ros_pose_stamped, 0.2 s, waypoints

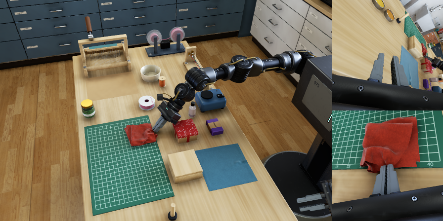R 869 -113 838, 69 21 -70, 21 -97 -9, 2. L 511 423 929, 86 -27 -43, 4 -81 59, 16. Camera 1067 797 1816, -19 -71 -68, -97 26 0
right_pose: {position: {x: 0.8690, y: -0.1134, z: 0.8382}, orientation: {x: -0.917, y: -0.083, z: -0.382, w: 0.081}}
right_gripper: {position: 0.0019}
left_pose: {position: {x: 0.5110, y: 0.4227, z: 0.9291}, orientation: {x: 0.828, y: 0.172, z: 0.468, w: 0.258}}
left_gripper: {position: 0.0157}

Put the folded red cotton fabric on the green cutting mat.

right_pose: {position: {x: 0.8744, y: -0.1161, z: 0.8557}, orientation: {x: -0.908, y: -0.095, z: -0.399, w: 0.088}}
right_gripper: {position: 0.0049}
left_pose: {position: {x: 0.5110, y: 0.4229, z: 0.9290}, orientation: {x: 0.828, y: 0.172, z: 0.468, w: 0.258}}
